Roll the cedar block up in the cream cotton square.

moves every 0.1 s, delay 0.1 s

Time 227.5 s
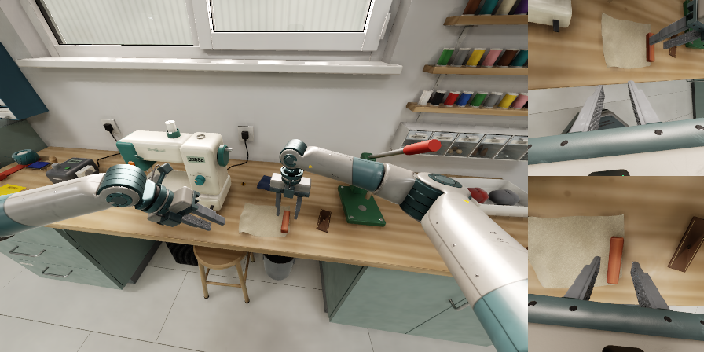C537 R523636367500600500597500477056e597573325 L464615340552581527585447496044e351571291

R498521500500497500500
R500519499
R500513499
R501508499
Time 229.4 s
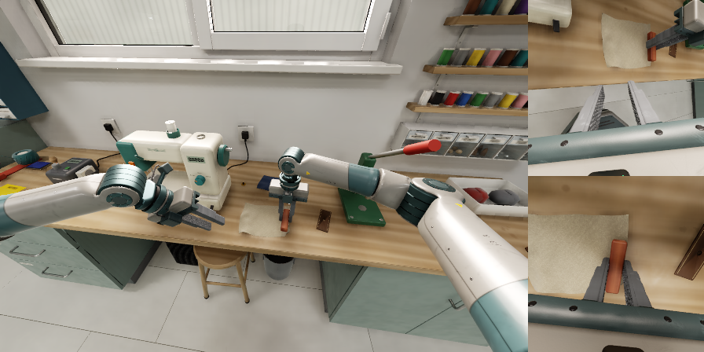C537 R521642367500600500598500480025e596576325 L464615340552581527585447496044e351571291

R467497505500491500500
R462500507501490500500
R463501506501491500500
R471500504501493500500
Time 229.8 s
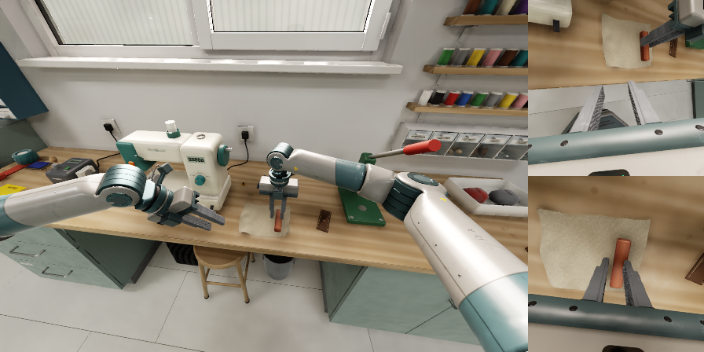C537 R512640369500600499599500489019e586575328 L464615340552581527585447496044e351571291

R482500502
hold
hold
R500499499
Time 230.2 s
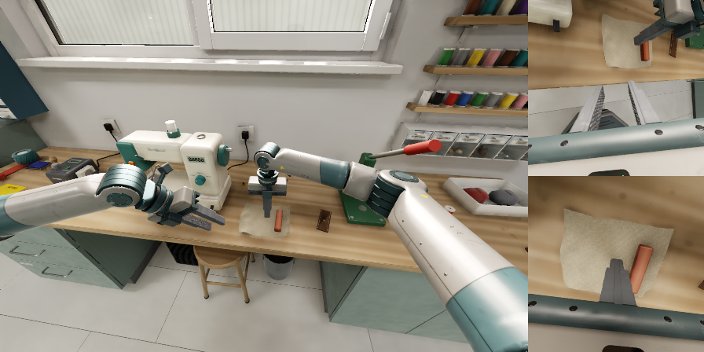C537 R504640370500600500600500495000e579574330 L464615340552581527585447496044e351571291

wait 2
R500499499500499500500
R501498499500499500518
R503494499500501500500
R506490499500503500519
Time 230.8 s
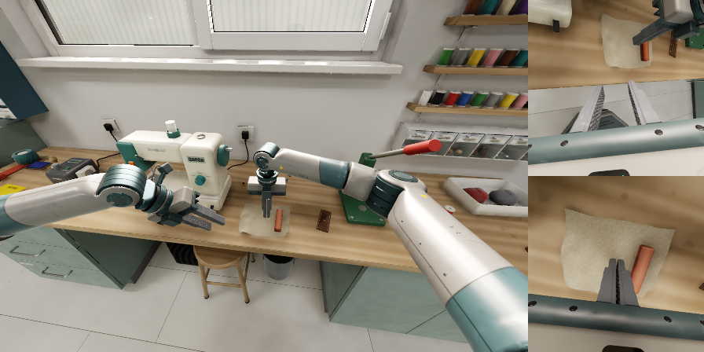C537 R503640370500600500600500496017e578574330 L464615340552581527585447496044e351571291

R511487498500504500500
R515486497500504500513
R521490495500505500500
R524495494500505500507
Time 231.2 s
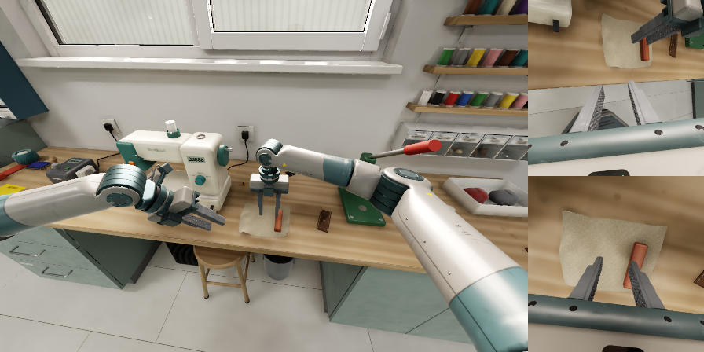C537 R506637370500600500600500492049e581572330 L464615340552581527585447496044e351571291

R523501494500505500500
R519504495
R511503496500502500500
hold
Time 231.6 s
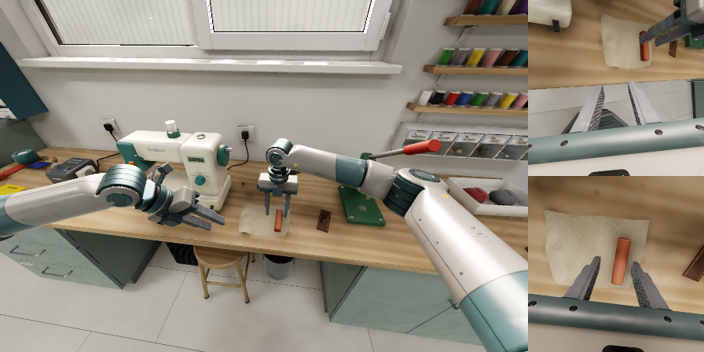C537 R513636369500600500599500486056e588572328 L464615340552581527585447496044e351571291

hold
hold
hold
R503507499
R504515499
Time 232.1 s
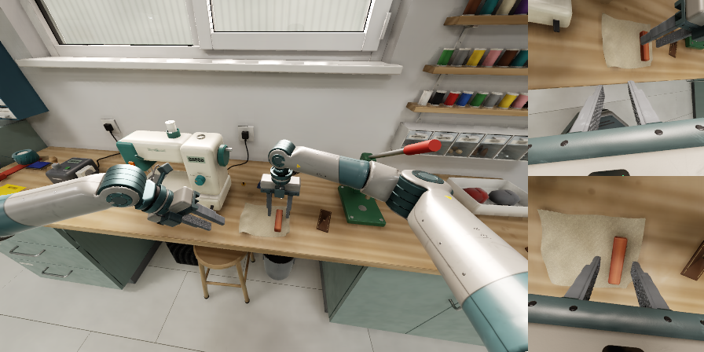C537 R515637368500600500599500486056e590573328 L464615340552581527585447496044e351571291

R504520499500499500500
R502518499
R501513499
R501507499
